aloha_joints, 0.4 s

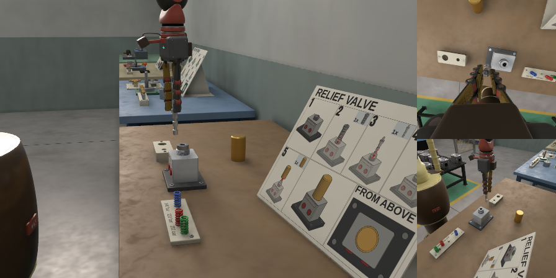R joints -22 10 24 97 1 48 2, 532 213 1047, 0 2 -100, 34 -94 -1, 18. Torso joints 255. Camera 554 -854 1250, 6 96 -27, 100 -6 0
[-0.392, 0.176, 0.415, 1.699, 0.020, 0.837, 0.027, 0.14, 0.255]

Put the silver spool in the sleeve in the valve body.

[-0.286, 0.164, 0.411, 1.702, 0.009, 0.855, 0.011, 0.07, 0.255]
